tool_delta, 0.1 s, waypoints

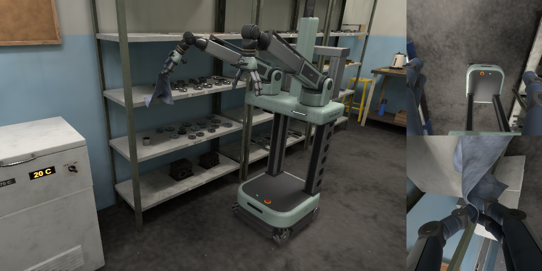R -226 279 1649, -61 79 7, 42 39 -82, 0, tips 0 -6 146, 12 4 148, -12 4 147. L 199 278 1220, 0 100 0, -64 0 77, 126, tips 0 75 145, 12 -74 147, -12 -74 147. Camera 1442, 1 38 92, 100 -2 0

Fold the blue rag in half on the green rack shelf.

R499553492468513508500t500514493i500486494m500489495
